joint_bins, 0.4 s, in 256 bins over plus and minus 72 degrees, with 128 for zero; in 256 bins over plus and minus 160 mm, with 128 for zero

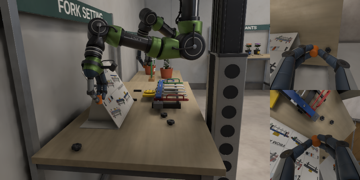R joints -45 -17 136 -26 -111 -100, 275 -34 269, -13 27 -96, -70 66 28, 10, tips 0 -13 144, 12 14 146, -12 14 145. L joints 18 -7 114 -27 -92 -121, 404 354 193, -2 -16 -99, 16 97 -16, 10, tips 0 14 144, 12 -12 146, -12 -14 146. Torso joints 836. Base. Camera 150 1046 396, 16 -96 -24, -99 -16 -4

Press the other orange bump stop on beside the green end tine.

169 121 133 126 129 121 0 128 128 128 128 128 128 128 128 128 98 109 139 130 139 125 0 128 128 128 128 128 128 128 128 128 128 128 128 128
